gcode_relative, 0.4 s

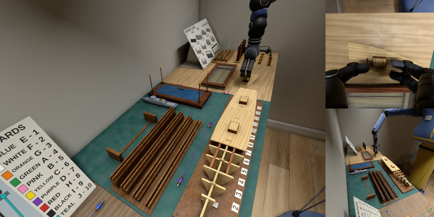R 448 -641 46, 0 0 -100, 27 96 0, 48, tips 0 -36 159, 15 34 160, -15 35 160. Base. Camera 571 337 509, 34 -73 -59, -93 -34 -12

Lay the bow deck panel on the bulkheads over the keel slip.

G91 G1 X0.9 Y-0.1 Z-32.8 A0.0 B0.0 C0.0 S47.9
